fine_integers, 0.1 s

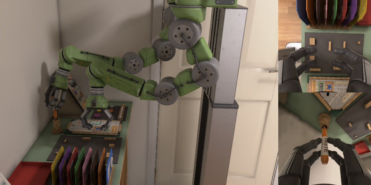R 661 29 138, 30 30 -91, -70 71 0, 11, tips 18 -14 146, 18 13 146, -18 7 144, -18 -6 144. L 425 186 104, 0 31 -95, 100 0 0, 37, tips 18 27 130, 18 -26 131, -18 -26 131, -18 26 131. Base. Camera 214 1317 727, 3 -93 -37, -100 -4 2
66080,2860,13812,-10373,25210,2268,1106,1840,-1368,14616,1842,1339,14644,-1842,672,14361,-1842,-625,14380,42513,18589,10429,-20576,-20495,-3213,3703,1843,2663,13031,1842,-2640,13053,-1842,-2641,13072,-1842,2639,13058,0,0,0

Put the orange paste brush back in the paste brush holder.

65830,2739,13600,-10373,25212,2271,0,1840,-725,14383,1742,337,14229,-1842,376,14231,-1842,-327,14244,42504,18584,10434,-20570,-20489,-3223,3689,1843,2599,13020,1842,-2666,13063,-1842,-2696,13091,-1842,2693,13077,15,-4,0
